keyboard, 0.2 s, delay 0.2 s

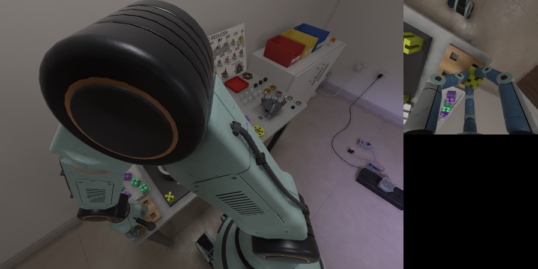R -222 635 104, 0 100 0, -77 0 -64, 17, tips 0 -12 144, 18 7 146, -18 7 146. Base. Camera 710, 0 80 60, 100 0 0

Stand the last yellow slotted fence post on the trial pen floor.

> d6 r21 w41 i1 x15
